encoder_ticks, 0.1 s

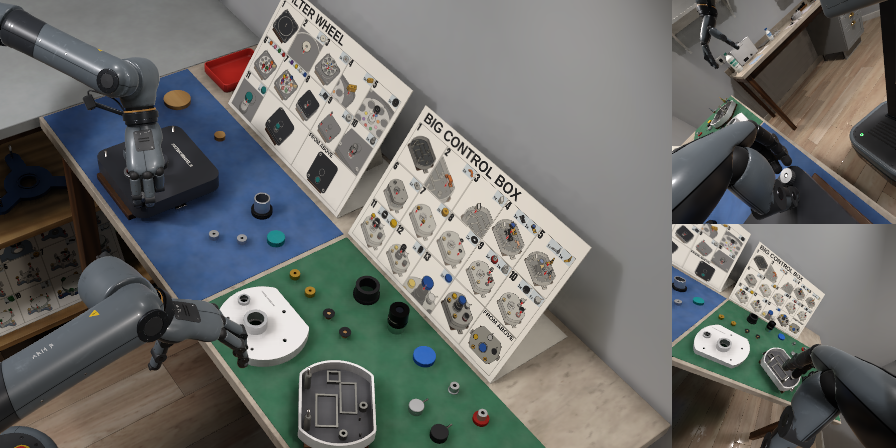R joints 75 120 -62 120 -78 60 -156, 465 -317 1073, 0 0 -100, 100 0 0, 96, tips 17 -13 122, 29 106 123, 6 107 125, -18 107 121. L joints 73 86 -70 117 128 -61 -56, 482 184 927, 0 1 -100, 7 100 1, 28, tips 17 -25 123, 26 -69 125, 6 -69 124, -13 -40 66. Torso joints 580. Base. Camera 291 -1117 2180, 30 64 -71, 93 -35 8
2898,3418,1348,3418,1159,2726,277,96,17,-13,122,29,106,123,6,107,125,-18,107,121,2877,3026,1252,3383,3501,1358,1412,28,17,-25,123,26,-69,125,6,-69,124,-13,-40,66,580,0,0,2048

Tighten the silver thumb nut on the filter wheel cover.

2896,3418,1347,3419,1158,2724,278,96,17,-13,122,29,106,124,6,107,125,-18,107,121,2868,3115,1222,3513,3344,1533,1733,28,17,-25,123,26,-69,125,6,-69,125,-13,-40,66,581,0,0,2048
